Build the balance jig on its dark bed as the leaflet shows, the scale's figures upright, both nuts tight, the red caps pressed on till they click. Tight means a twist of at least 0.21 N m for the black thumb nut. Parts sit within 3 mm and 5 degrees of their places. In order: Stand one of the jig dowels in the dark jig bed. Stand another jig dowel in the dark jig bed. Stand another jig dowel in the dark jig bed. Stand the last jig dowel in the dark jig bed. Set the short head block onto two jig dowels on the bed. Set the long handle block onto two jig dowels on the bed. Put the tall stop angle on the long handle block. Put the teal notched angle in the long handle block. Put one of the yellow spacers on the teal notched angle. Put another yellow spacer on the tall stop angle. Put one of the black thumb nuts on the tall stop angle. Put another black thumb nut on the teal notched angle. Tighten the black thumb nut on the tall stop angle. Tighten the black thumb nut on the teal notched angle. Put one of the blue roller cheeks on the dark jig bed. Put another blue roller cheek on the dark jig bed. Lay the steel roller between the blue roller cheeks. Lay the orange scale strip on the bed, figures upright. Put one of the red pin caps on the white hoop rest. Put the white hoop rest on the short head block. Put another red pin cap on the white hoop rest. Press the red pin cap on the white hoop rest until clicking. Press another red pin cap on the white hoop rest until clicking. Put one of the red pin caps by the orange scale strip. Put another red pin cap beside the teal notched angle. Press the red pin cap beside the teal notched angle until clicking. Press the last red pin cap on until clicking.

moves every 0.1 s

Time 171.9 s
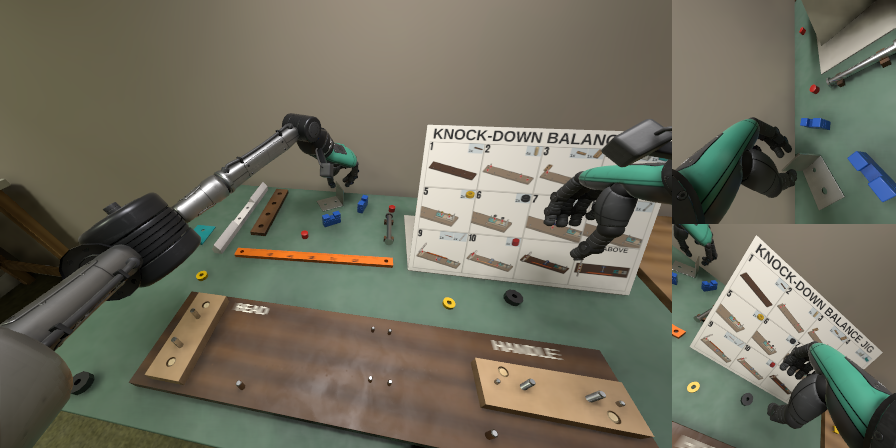C542 R581566312500600500518500598052t515513624i521580625m504580625r488581622l472583610e626536220 L499595395487594532408500461025t515473624i523433626m506433625r490460566l478461560e436558304 E510534

L500514500t500499500m500501500e500502500
L500514500500500501500i500501500
L499511500
L500507499
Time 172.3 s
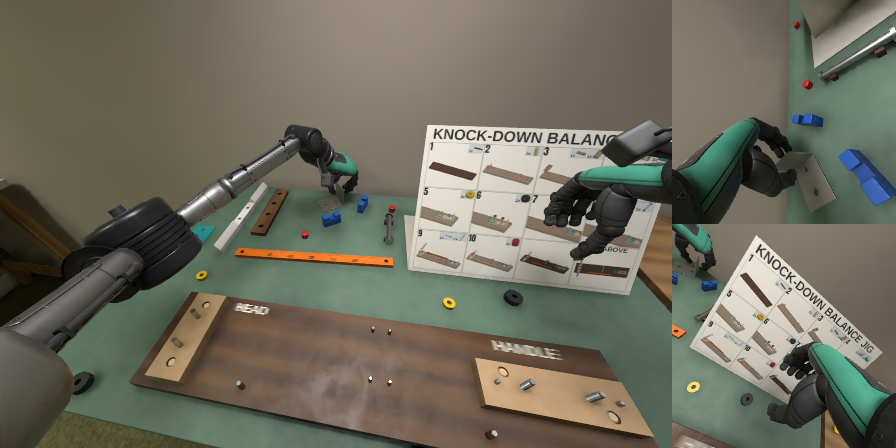C542 R581566312500600500518500598052t515513624i521580625m504580625r488581622l472583610e626536220 L499601395486594532408499461023t515472624i523434625m506434625r490460566l478461560e436559303 E510534

L499503500
L499501500
hold
hold
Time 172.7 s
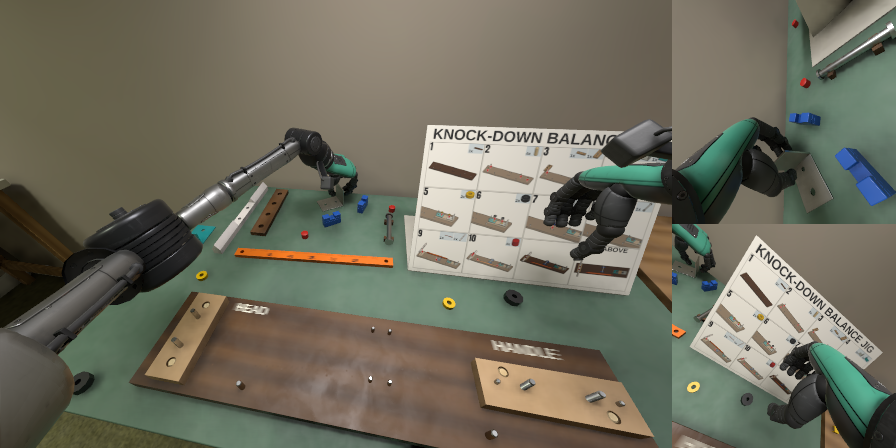C542 R581566312500600500518500598052t515513624i521580625m504580625r488581622l472583610e626536220 L498602395486594532408499461023t515472624i523434626m506434625r490460566l478461560e436559303 E510534

Lt500498500i500503500m500502500
Lt500496500i500506500m500504500
Lt500496500
Lt500496500i500506499m500504500
Lt500496500i500506499m500504500
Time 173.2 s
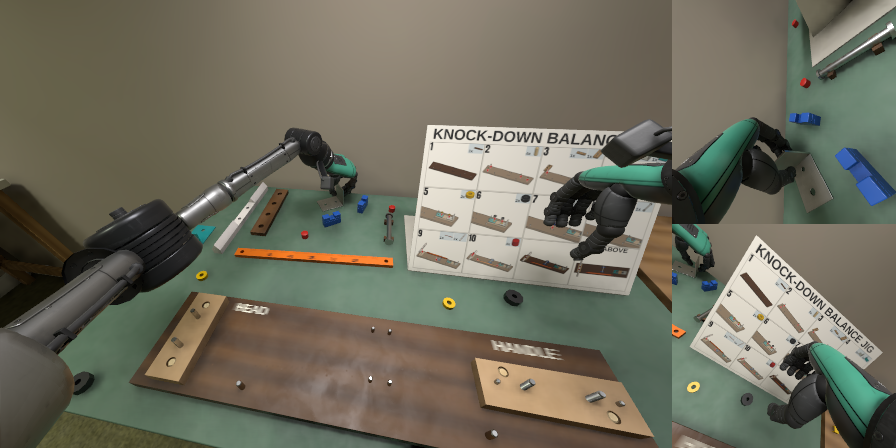C542 R581566312500600500518500598052t515513624i521580625m504580625r488581622l472583610e626536220 L498602395486594532408499461014t515468624i523440625m506438625r490460566l478461560e436559303 E510534

Lt500496500i500505500m500504500
Lt500496500i500504500m500504500
Lt500496500i500504500m500504500
Lt500496500i500505500m500504500
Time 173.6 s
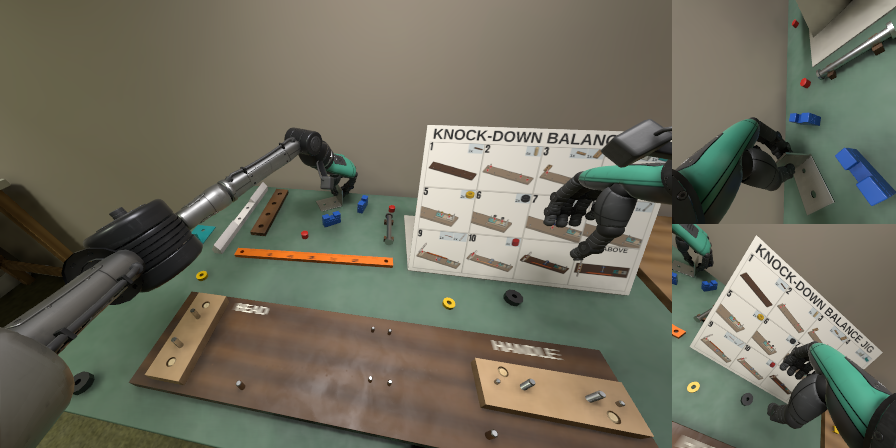C542 R581566312500600500518500598052t515513624i521580625m504580625r488581622l472583610e626536220 L498602395486594532408499461004t515464624i524446625m506443625r490460566l478461560e436559303 E510534

Lt500496500m500504500
Lt500499500i500500499m500504500
Lt500496499i499503499m500501500
Lt501488495i498507497m500504497r500500498l501500498
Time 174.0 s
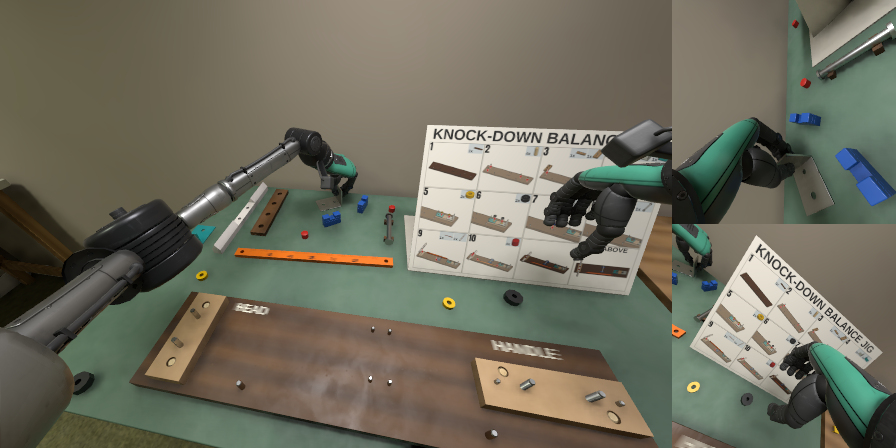C542 R581566312500600500518500598052t515513624i521580625m504580625r488581622l472583610e626536220 L498602395486594532408499461001t515463625i524447625m506447625r490460566l478461560e436559303 E510534

Lt502479491i497511496m499507495r500500497
Lt502477490i497512495m499509495l501500497
L500499500t503479491r500500497l501500497
L500495500r500500497
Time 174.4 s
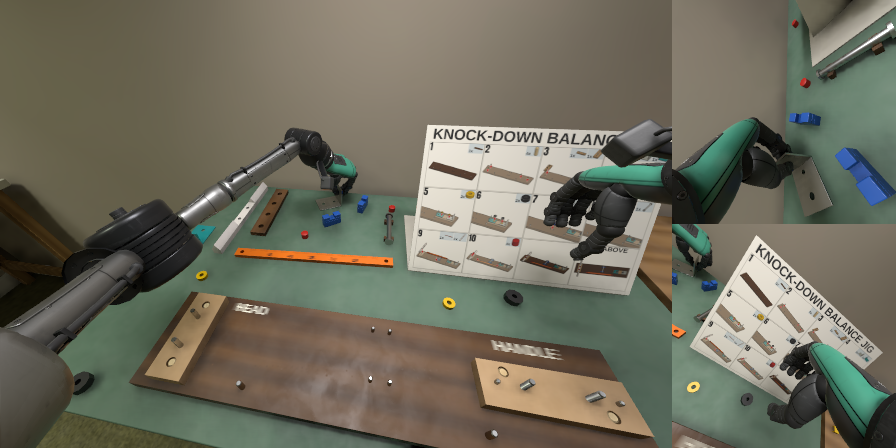C542 R581566312500600500518500598052t515513624i521580625m504580625r488581622l472583610e626536220 L498602395486594532408499461000t515460624i523448625m506447624r490460564l479461557e436559303 E510534

L500491500r500500497l500500498
L500486498r500500497l500500498
L500483497
L499481497r500499497l500499498
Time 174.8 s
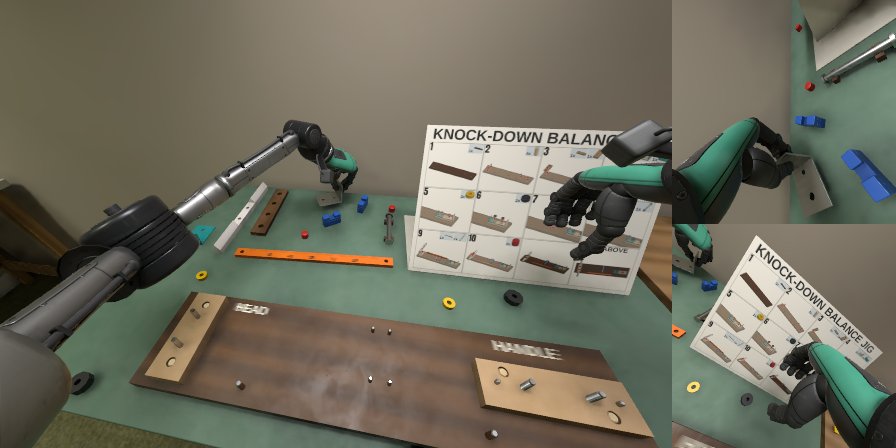C542 R581566312500600500518500598052t515513624i521580625m504580625r488581622l472583610e626536220 L498597395486594532408500461000t515460624i523448625m506447624r490460560l479461554e435558304 E510534

L499481497
L499482496
L500483496r500499498l500499498
L499486497
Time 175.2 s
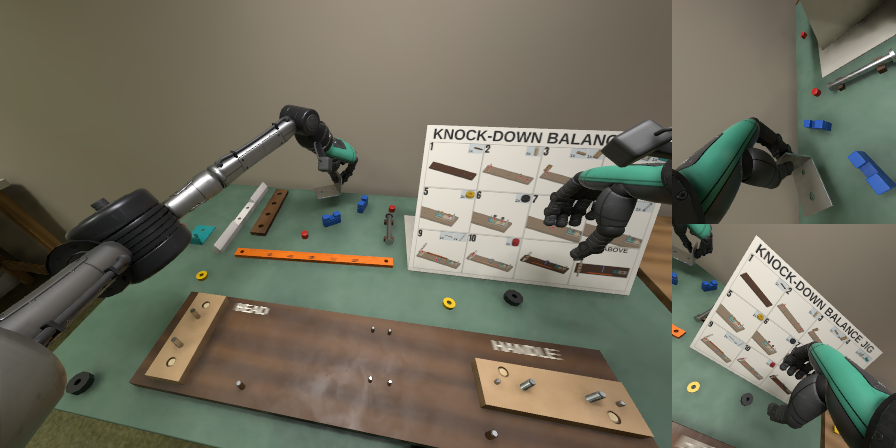C542 R581566312500600500518500598052t515513624i521580625m504580625r488581622l472583610e626536220 L498591393486594532408500461000t515460624i523448625m506447624r490459558l479460553e433555304 E510534

L500490498
L500495499r499499499l500499499
hold
L500499499
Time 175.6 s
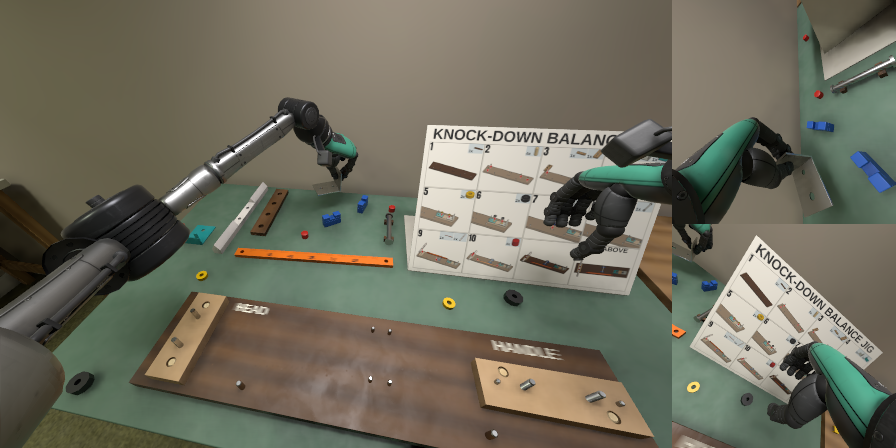C542 R581566312500600500518500598052t515513624i521580625m504580625r488581622l472583610e626536220 L498587393486594532408500461000t515460624i523448625m506447624r490458556l478458551e433555304 E510534

hold
hold
L500495492500502499500
L501490483500504498500
L501486475500506496500
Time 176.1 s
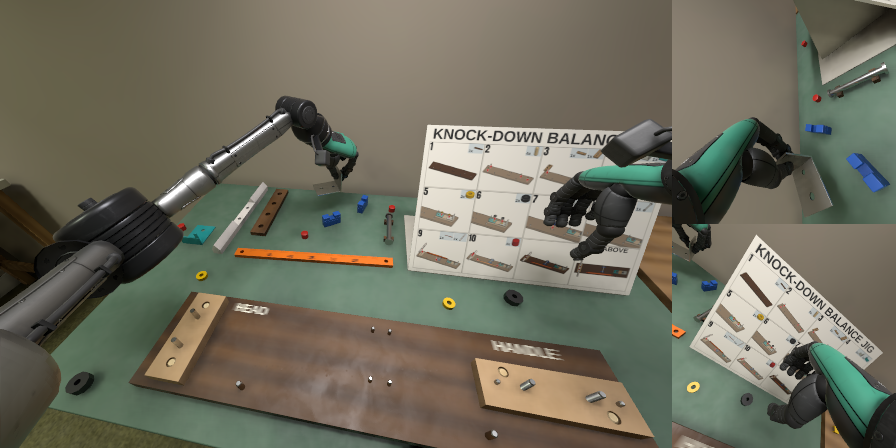C542 R581566312500600500518500598052t515513624i521580625m504580625r488581622l472583610e626536220 L498585389488594532407501464000t515460624i523448625m506447624r490458556l478458551e429555303 E510534

L501485470500508496500
L502485466500509496500e475503492
L504486463500510497500
L504490461499511498500
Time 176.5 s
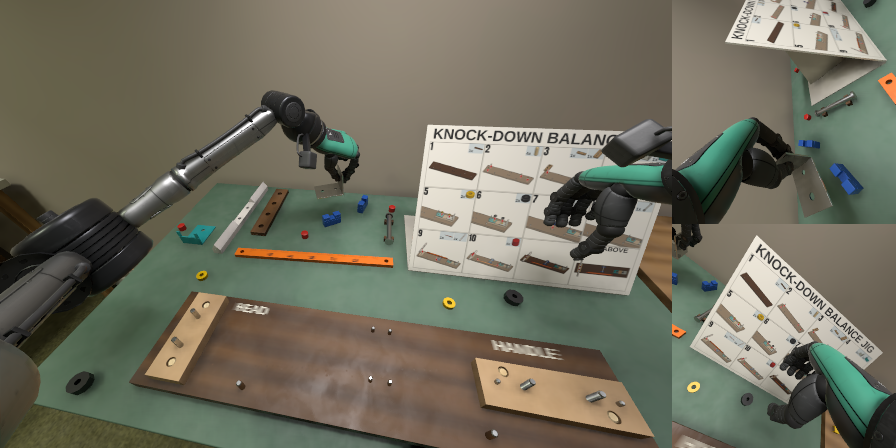C542 R581566312500600500518500598052t515513624i521580625m504580625r488581622l472583610e626536220 L500580378497594534404506474000t515460624i523448625m506447624r490458556l478458551e419557300 E510534

L505493460499512499500
L507495460499512499500
L508496460499513500500
L508497460499513500500
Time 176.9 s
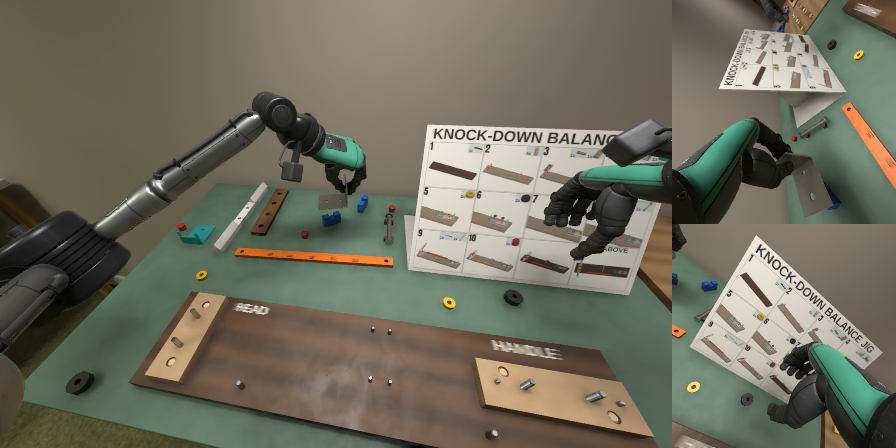C542 R581566312500600500518500598052t515513624i521580625m504580625r488581622l472583610e626536220 L503577359505594534401507493000t515460624i523448625m506447624r490458556l478458551e413559297 E510534

L507497461499512500500
L507498465499511500500
L506498469499510500500e493499496
L504498476499508500500
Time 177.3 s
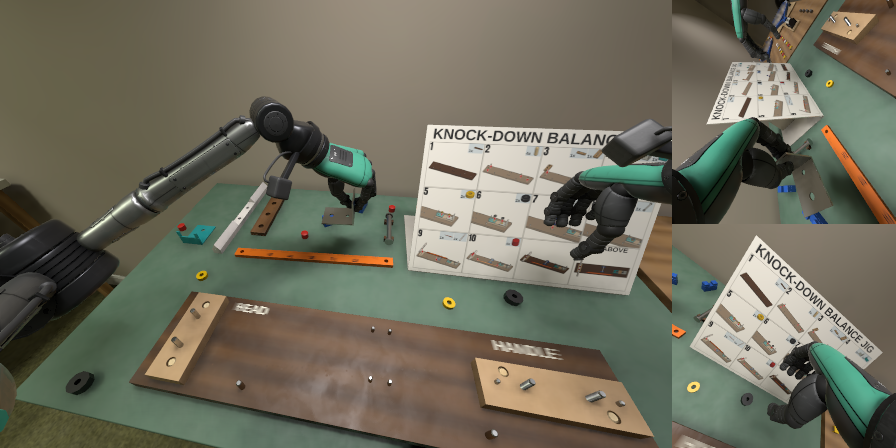C542 R581566312500600500518500598052t515513624i521580625m504580625r488581622l472583610e626536220 L506576344510594532401508509000t515460624i523448625m506447624r490458556l478458551e410560294 E510534

L503498482499505500500
L502499490499503500500
hold
hold
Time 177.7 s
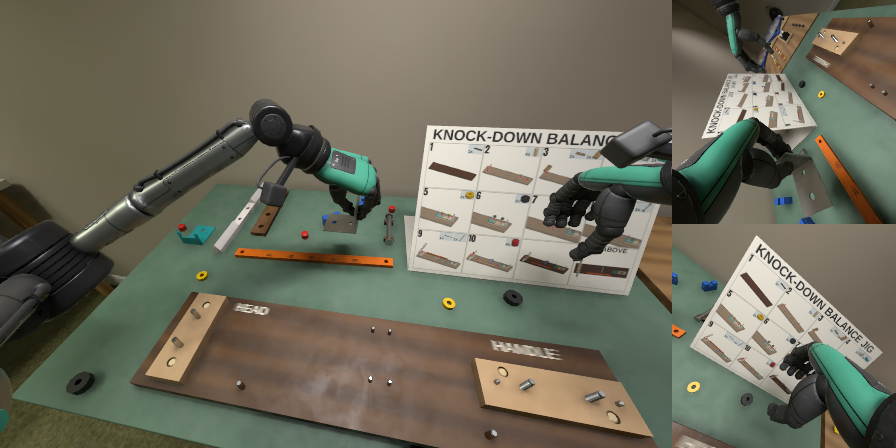C542 R581566312500600500518500598052t515513624i521580625m504580625r488581622l472583610e626536220 L507576339512594531401508514000t515460624i523448625m506447624r490458556l478458551e409560294 E510534

hold
hold
B497497500
B490492500
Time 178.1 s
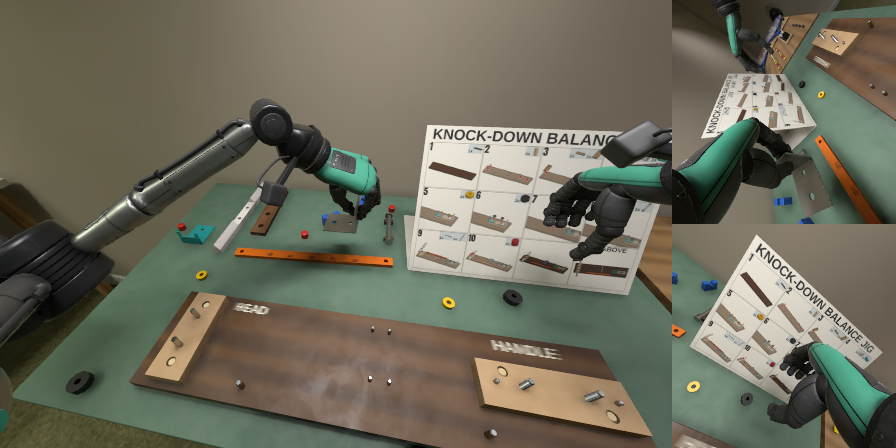C542 R581566312500600500518500598052t515513624i521580625m504580625r488581622l472583610e627536220 L507576339512595530401508514000t515460624i523448625m506447624r490458556l478458551e409560294 E510534

B483486500
B477481500
B471476500
L501499498501500500500 B466472500
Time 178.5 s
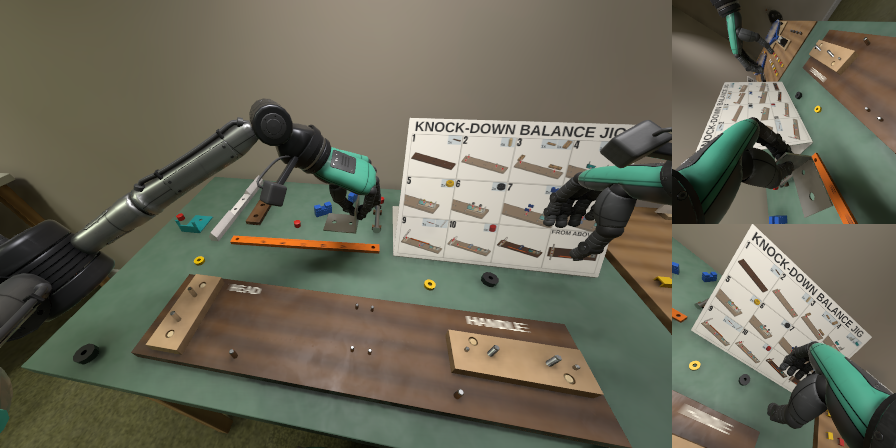C542 R581566312500600500518500598052t515513624i521580625m504580625r488581622l472583610e625536222 L507576339512594531401508514000t515460624i523448625m506447624r490458556l478458551e408560296 E510534

B463469500
B460467500
B458465500
B458465501
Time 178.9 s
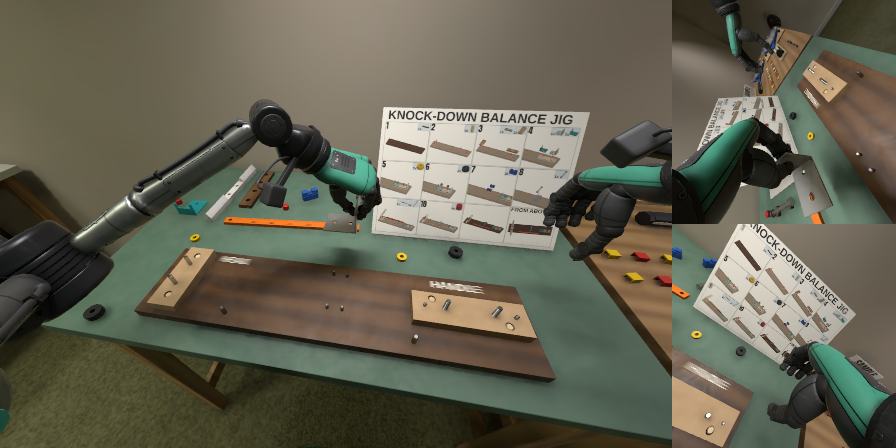C542 R581566312500600500518500598052t515513624i521580625m504580625r488581622l472583610e625536222 L507576339512594531401508514000t515460624i523448625m506447624r490458556l478458551e407560296 E510534

B460466501
B462468500
B466471500
B470476500
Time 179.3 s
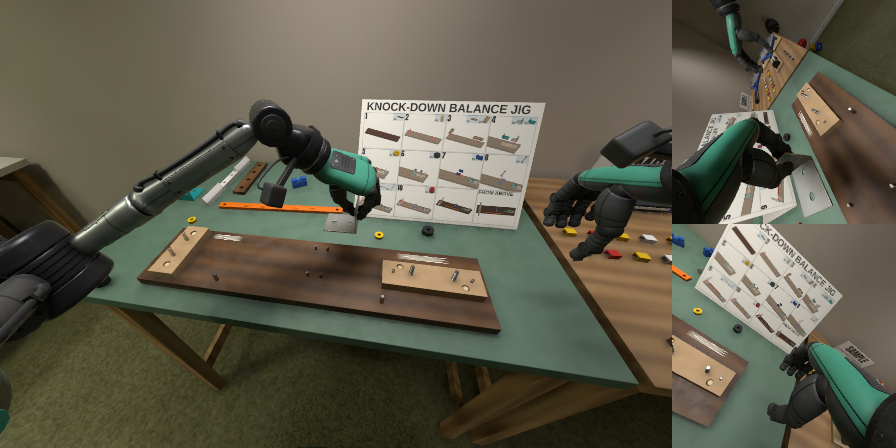C541 R581566312500600501518499598052t515513624i521580625m504580625r488581622l472583610e625536222 L507576339512594532401508514000t515460624i523448625m506447624r490458556l478458551e407560296 E510534

B476480500
B482485500
B489491500
hold
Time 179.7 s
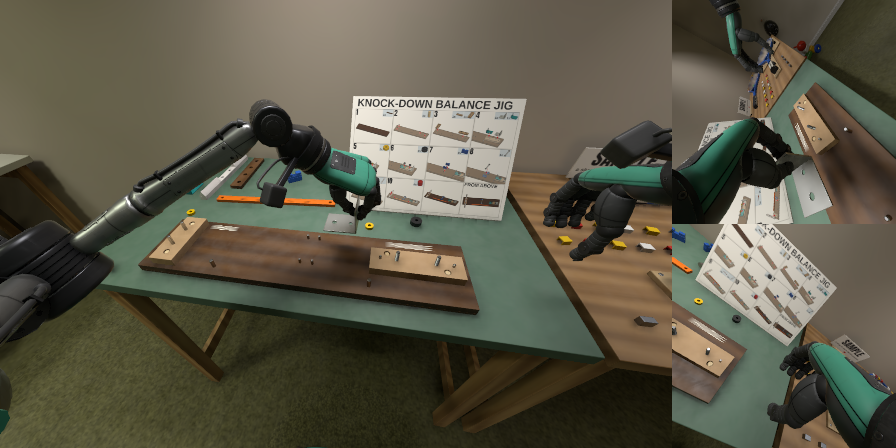C541 R581566312500600501518499598052t515513624i521580625m504580625r488581622l472583610e626536221 L507575339512594532401508514000t515460624i523448625m506447624r490458556l478458551e408560295 E510534

hold
hold
hold
hold
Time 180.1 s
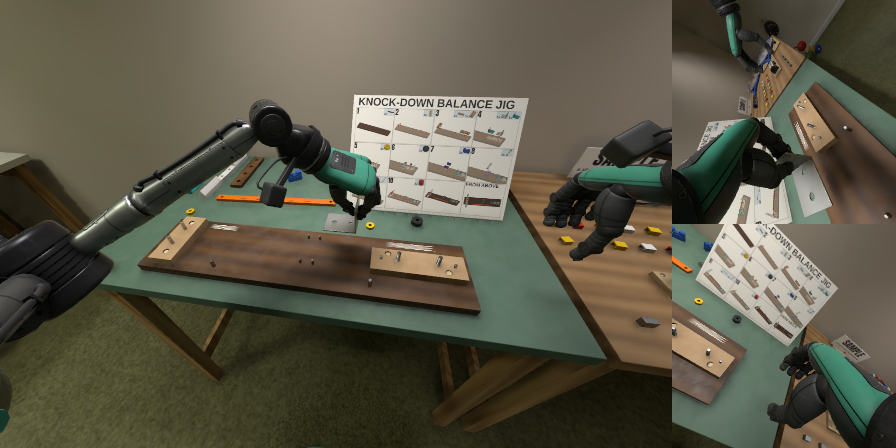C542 R581566312500600500518500598052t515513624i521580625m504580625r488581622l472583610e627536220 L507576339512594531401508514000t515460624i523448625m506447624r490458556l478458551e409560293 E510534

hold
hold
hold
E496501
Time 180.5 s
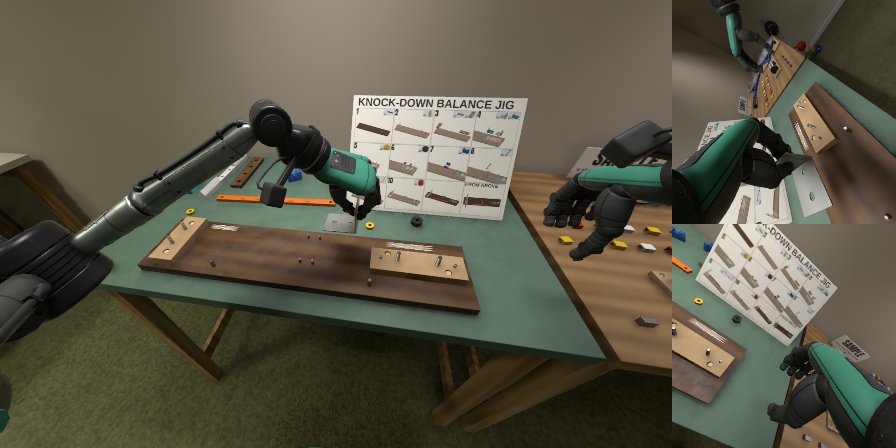C542 R581566312500600500518500598052t515513624i521580625m504580625r488581622l472583610e626536220 L507576339512594531401508514000t515460624i523448625m506447624r490458556l478458551e409560294 E510534

E478506
E454512
E439516
E445514
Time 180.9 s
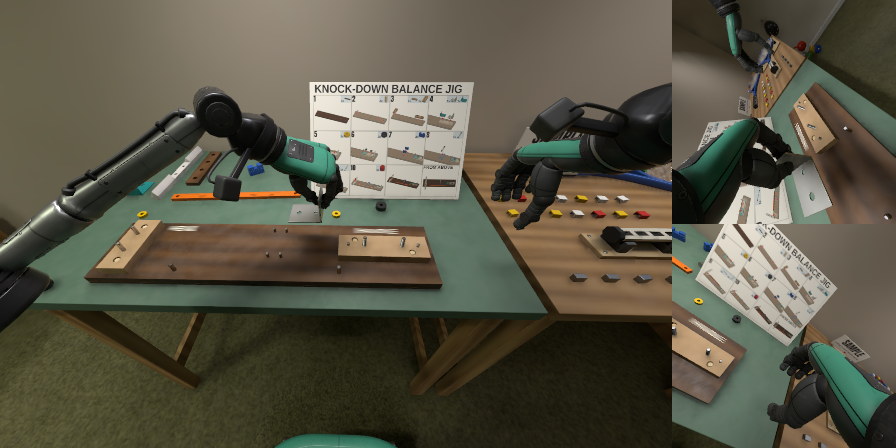C544 R565565326500600500500500600052t515513624i521580625m504580625r488581622l472583610e626535243 L487575339506594533400508496000t515460624i523448625m506447624r490458556l478458551e398559277 E500537

hold
hold
hold
hold
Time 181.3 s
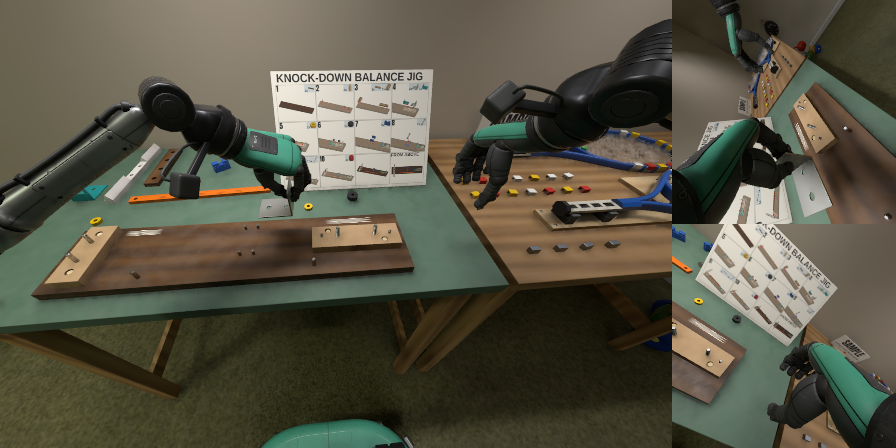C546 R556565331500600500492500600052t515513624i521580625m504580625r488581622l472583610e624535254 L478574338503594533401508488000t515460624i523448625m506447624r490458556l478458551e394559269 E495538

hold
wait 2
R504501501 L508500499
R509502502 L518500499
R514503503 L527500499
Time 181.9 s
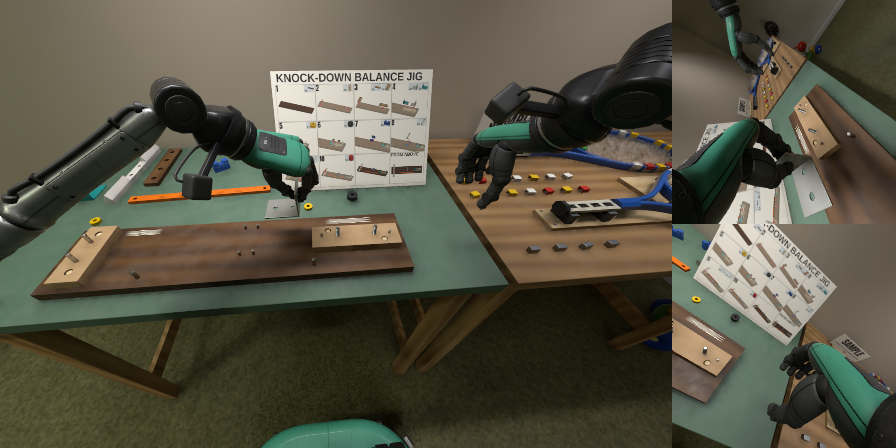C546 R558565332500600500492500600052t515513624i521580625m504580625r488581622l472583610e624535253 L481574338503594533401508488000t515460624i523448625m506447624r490458556l478458551e397559270 E495538

R516504503 L532500499
R518504504 L535500499
R518504504 L536500499t502480492i497512495r500499500
R519504505 L536500499
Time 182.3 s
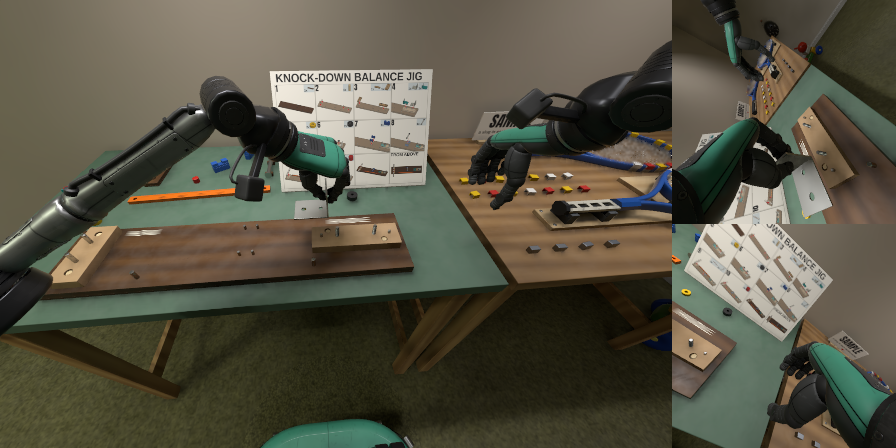C546 R565567333500600500492500600052t515513624i521580625m504580625r488581622l472583610e626535248 L495575338503594533401507488000t515460624i523448625m506447624r490458556l478458551e405560277 E495538

R519505504 L537500499
R519505504 L537501498
R518504504 L537500498501501500500
R518504504 L536500498
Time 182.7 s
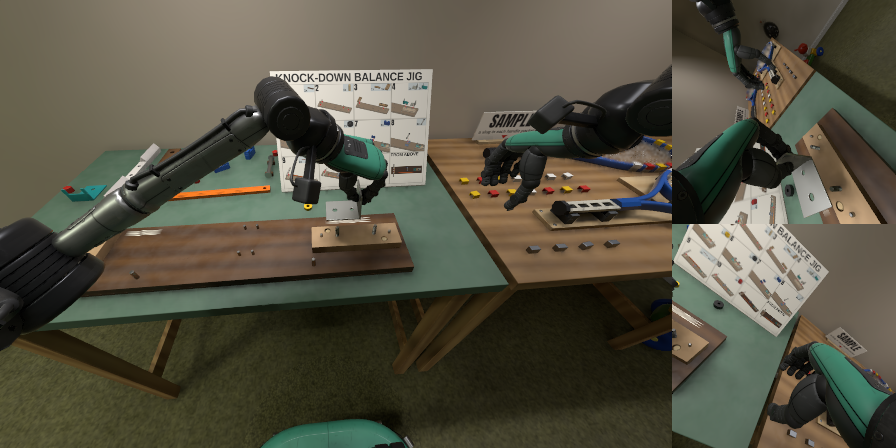C546 R574569336500600500492500600052t515513624i521580625m504580625r488581622l472583610e626535244 L513575337503594533401507489000t515461624i523449625m506447624r490457556l478458551e416559284 E495538

R519505504 L536500498
R519505505 L537501498
R519504505 L536501499e528494509
R516503504 L530506499e522496506
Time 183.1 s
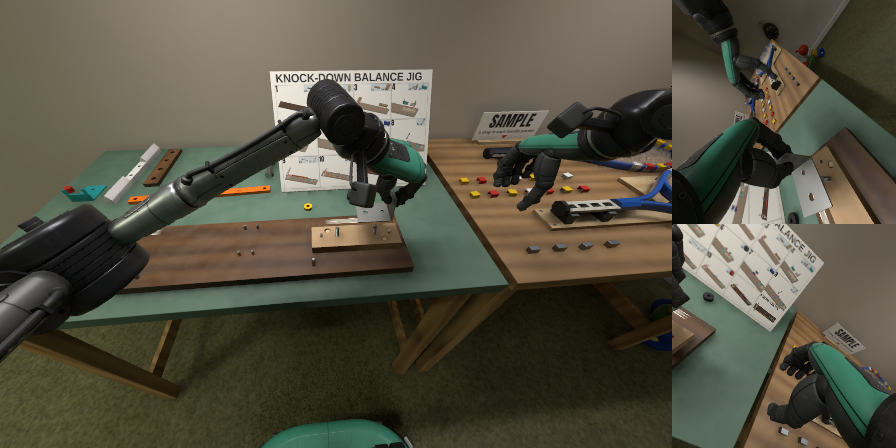C546 R582572338500600500492500600052t515513624i521580625m504580625r488581622l472583610e627535241 L528576337503594533401507489000t515461624i523449625m506447624r490457556l478458551e428558288 E495538

R514503503 L522511499
R511503502 L511514499
R508501502 L503513500
R504500501 L500508499
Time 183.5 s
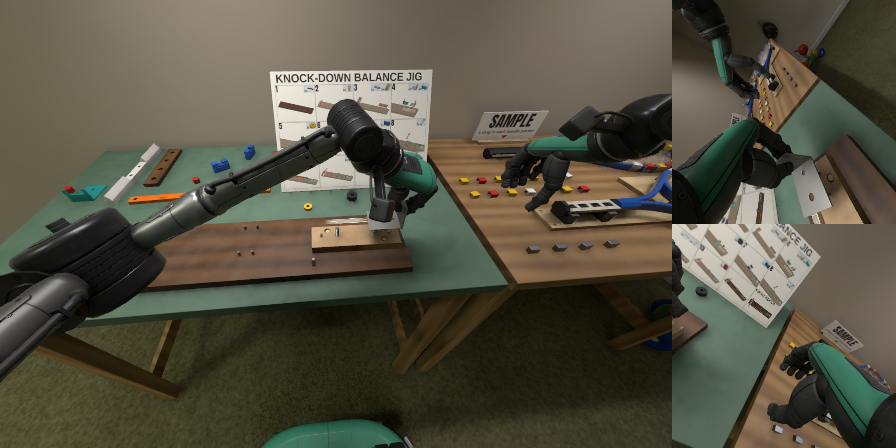C546 R586573339500600500492500600052t515513624i521580625m504580625r488581622l472583610e627535239 L533582337503594533401507489000t515461624i523449625m506447624r490457556l478458551e433559288 E495538

hold
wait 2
L500500500
L499501500499499500500
L499502500
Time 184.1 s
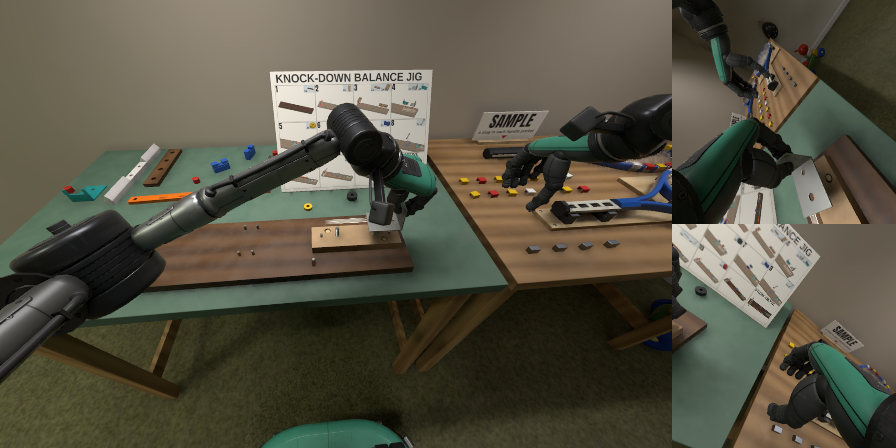C546 R587573339500600500492500600052t515513624i521580625m504580625r488581622l472583610e627535239 L533582337503594533401508488000t515461624i523449625m506447624r490457556l478458551e433560288 E495538

L499502499499498499500
L499502499
L499502500
L500502500
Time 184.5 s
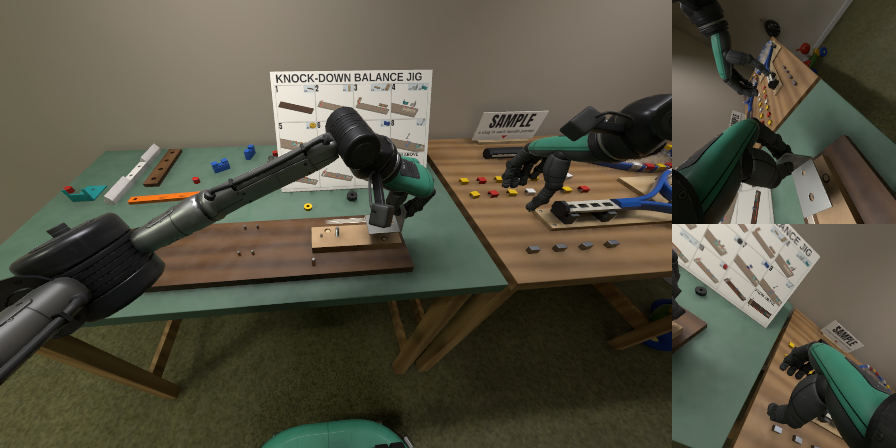C546 R587573339500600500492500600052t515513624i521580625m504580625r488581622l472583610e627535239 L532583337504595532401508487000t515461624i523449625m506447624r490457556l478458551e432561288 E495538

hold
hold
L500500500
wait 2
L500500499
hold
L500501499499501500500
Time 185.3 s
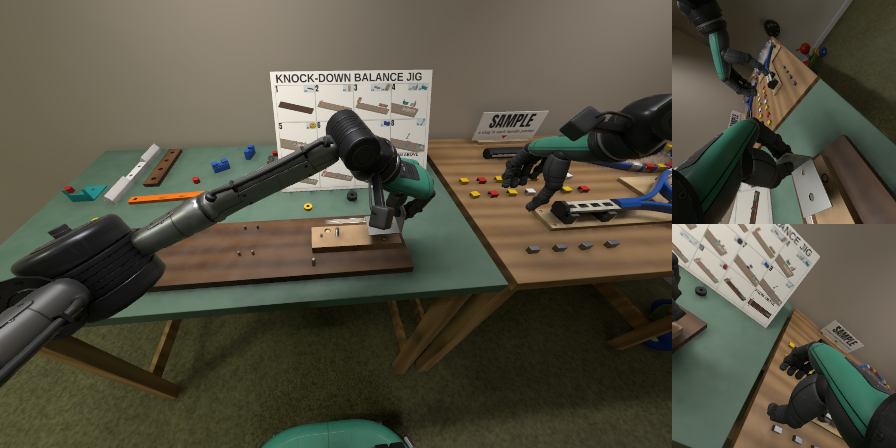C546 R587573339500600500492500600052t515513624i521580625m504580625r488581622l472583610e627535239 L532584336504595532401508487000t515461624i523449625m506447624r490457556l478458551e432561288 E495538

hold
L500501500
L500501500
L500502500
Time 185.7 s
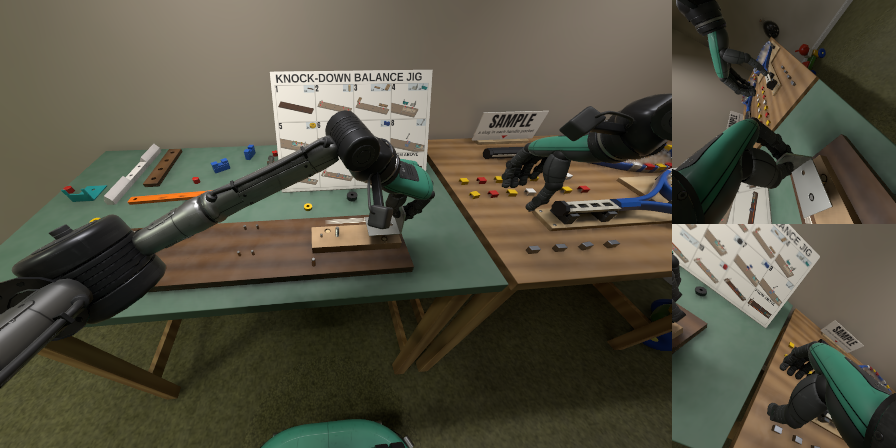C546 R587573339500600500492500600052t515513624i521580625m504580625r488581622l472583610e627535239 L532585336504595531401508487000t515461624i523449625m506447624r490457556l478458551e432562288 E495538

hold
L500501499
L500501499
L500502500
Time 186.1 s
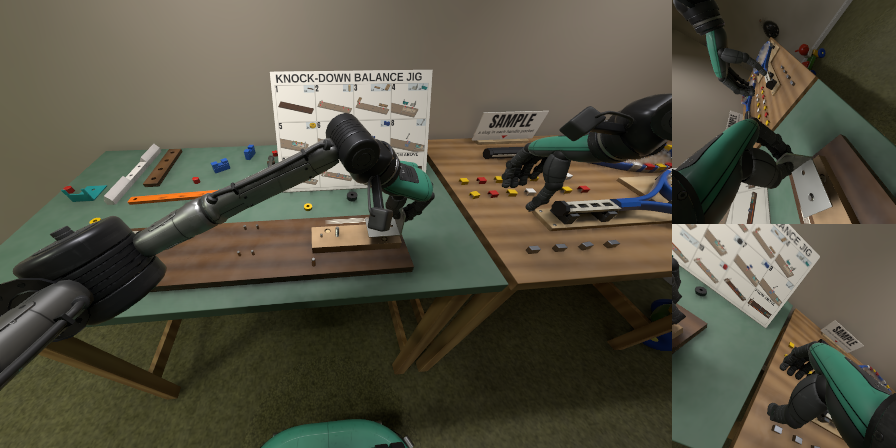C546 R587573339500600500492500600052t515513624i521580625m504580625r488581622l472583610e627535239 L532585336504595532401508487000t515461624i523449625m506447624r490457556l478458551e432562287 E495538

hold
L500501500
hold
hold
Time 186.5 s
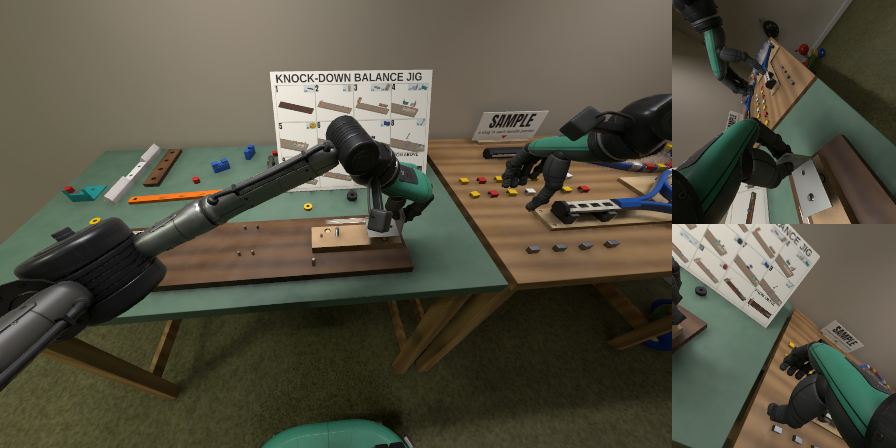C546 R587573339500600500492500600052t515513624i521580625m504580625r488581622l472583610e627535239 L532586336504595532401508487000t515461624i523449625m506447624r490457556l478458551e432562287 E495538

hold
L500500499
L500501499t503480492m500507497
L500502500
L500503500
L500503500m499508496
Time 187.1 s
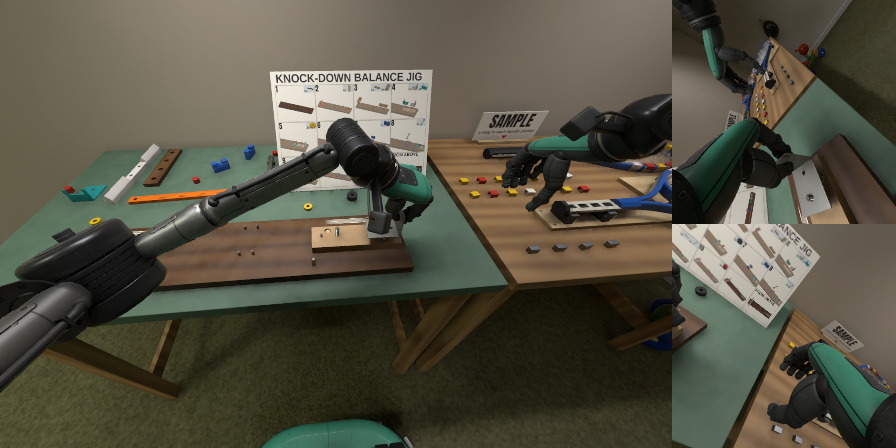C546 R587573339500600500492500600052t515513624i521580625m504580625r488581622l472583610e627535239 L533587336504595532401508487000t515460624i523449625m507447625r490457556l478458551e432563287 E495538

L500503499
L499503500
L500503500
L500503500
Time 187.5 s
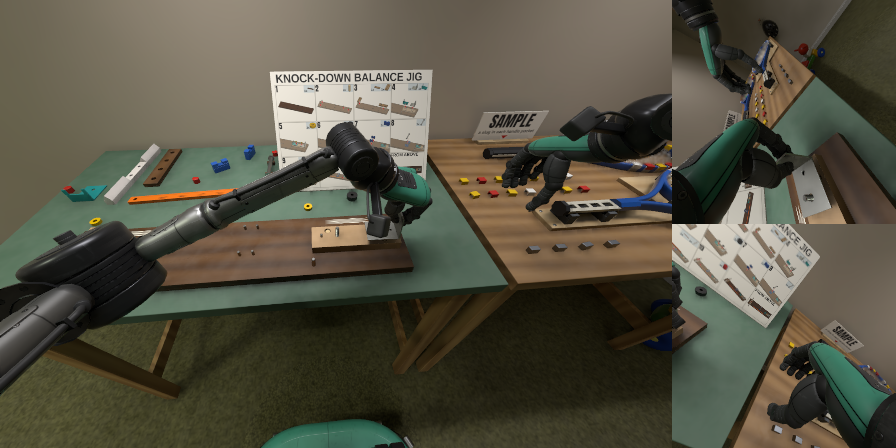C546 R587573339500600500492500600052t515513624i521580625m504580625r488581622l472583610e627535239 L532589336504595532401508487000t515460624i523449625m507447625r490457556l478458551e432563287 E495538

L500503499
hold
L500502500
hold
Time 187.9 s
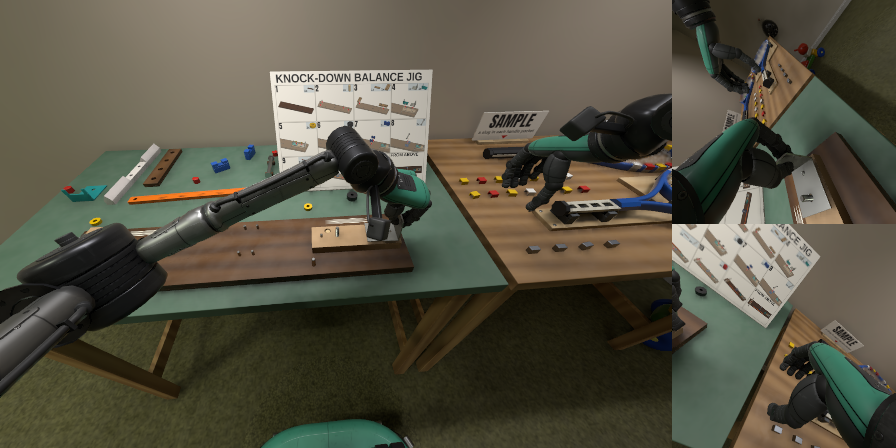C546 R587573339500600500492500600052t515513624i521580625m504580625r488581622l472583610e627535239 L532590336504595532401508487000t515460624i523449625m507447625r490457556l478458551e432564287 E495538

hold
hold
L500501499
L500502499
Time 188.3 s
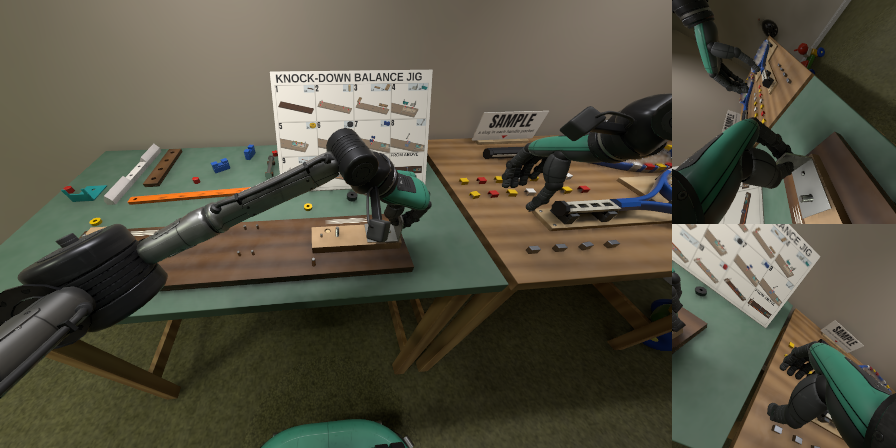C546 R587573339500600500492500600052t515513624i521580625m504580625r488581622l472583610e627535239 L533590336504595532401508487000t515460624i523449625m507447625r490457556l478458551e432564287 E495538

L500503500
L500503500
hold
L499502500
hold
Lt504480492m499509495
Lt503485494i498508496m499507496
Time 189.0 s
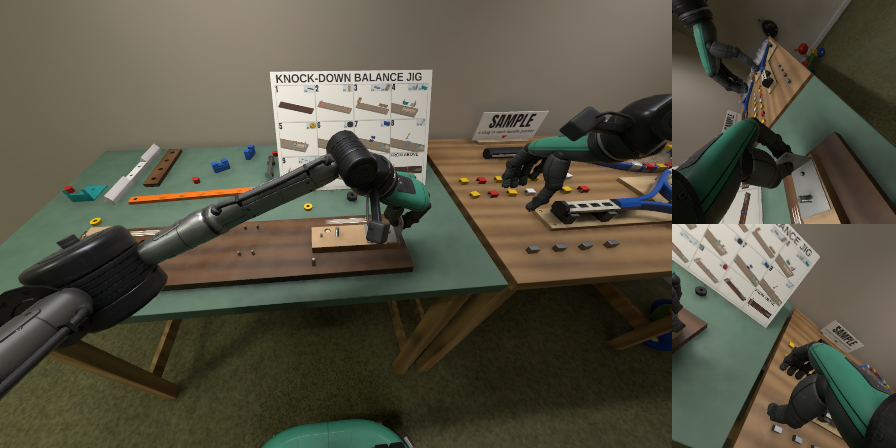C545 R587573339500600500492500600052t515513624i521580625m504580625r488581622l472583610e627535239 L533591336504595532401508487000t515461624i523449625m506447624r490457556l478458551e432565287 E495538

Lt501495498i499503499m500502499
Lt500501500i500499500m500499500
Lt500501500i500499500m500499500
Lt500502500i500498500m500498500
Lt500502500i500498500m500498500
Lt500506500i500493500m500494500r500501501l500501501
